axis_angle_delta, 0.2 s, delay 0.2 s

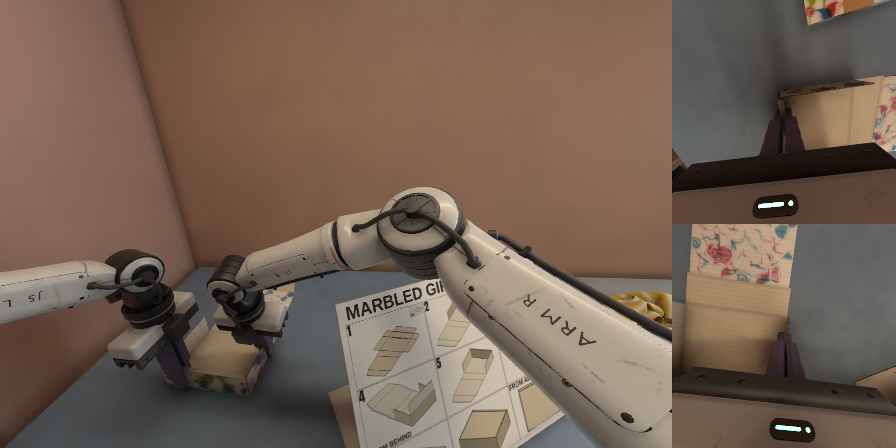R 561 8 17, 23 -11 -97, -44 -90 0, 1. L 542 174 27, -1 -4 -100, 90 -44 1, 6. Base. Camera 158 -29 492, 88 -29 -38, -31 -95 0

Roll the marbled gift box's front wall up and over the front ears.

right position: 0.0 0.0 0.0; rotation: -0.35 0.05 -0.93 0.3; gripper: 0.0
left position: 0.0 0.0 0.1; rotation: 0.66 0.72 -0.22 0.5; gripper: 0.0
base: 0.0 0.0 0.0
